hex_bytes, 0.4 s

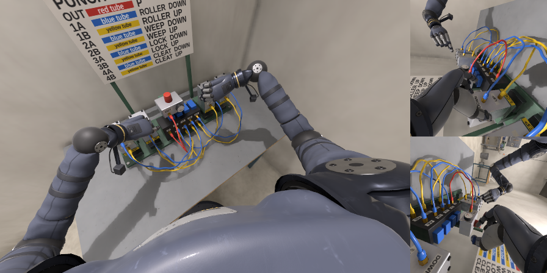R -5 410 469, -71 50 49, -57 0 -82, 12, tips 15 28 124, 15 66 125, 7 44 75, -10 40 66, -21 39 60. L -245 473 314, -26 81 52, -89 0 -45, 62, tips 15 5 124, 15 -99 126, 7 -44 74, -10 -40 66, -21 -39 59. Base. Camera 700, 0 85 53, 100 0 0

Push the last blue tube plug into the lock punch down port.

800800800800800800E1F80080080080080080080080080080080080080080080082584E6C49166CB9464408008147FB8007E17F5800800800800800800800800800800800800
